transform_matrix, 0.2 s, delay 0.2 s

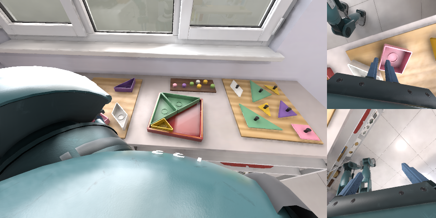R 287 -385 310, 0 0 -100, 0 -100 0, 110. L 137 478 71, 0 0 -100, -11 99 0, 20. Base. Head 40 50. Camera 88 49 525, 49 41 -77, 64 -77 0
right matrix: 1.000 0.000 0.000 0.287 0.000 -1.000 0.000 -0.385 0.000 0.000 -1.000 0.310; gripper: 0.110
left matrix: -0.994 -0.109 0.001 0.137 -0.109 0.994 0.002 0.478 -0.001 0.002 -1.000 0.071; gripper: 0.020
base: 0.000 0.000 0.000
head: 0.697 0.872

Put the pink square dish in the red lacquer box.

left matrix: -0.994 -0.109 0.001 0.137 -0.109 0.994 0.002 0.479 -0.001 0.002 -1.000 0.068
